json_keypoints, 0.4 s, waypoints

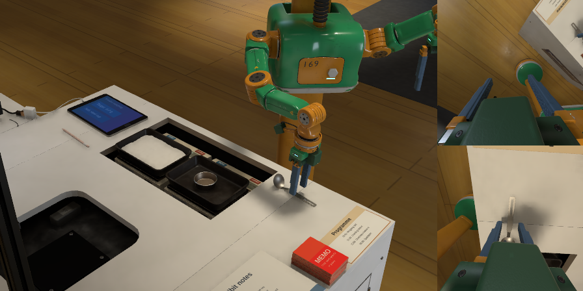R 449 -105 35, -6 -5 -100, 69 -72 0, 36. L 346 253 277, 0 0 -100, 0 -100 0, 80. Camera 1636 -382 953, -83 4 -55, 5 100 0
{"right": {"points": [456.0, -98.7, 154.6, 429.8, -84.7, 35.1, 468.3, -125.0, 34.9]}, "left": {"points": [346.7, 253.1, 397.3, 346.4, 203.0, 277.3, 346.4, 303.0, 277.3]}}

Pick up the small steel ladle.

{"right": {"points": [454.6, -98.5, 131.3, 429.0, -84.1, 11.6, 467.5, -124.5, 11.5]}, "left": {"points": [346.5, 253.0, 397.2, 346.3, 203.0, 277.2, 346.3, 303.0, 277.2]}}
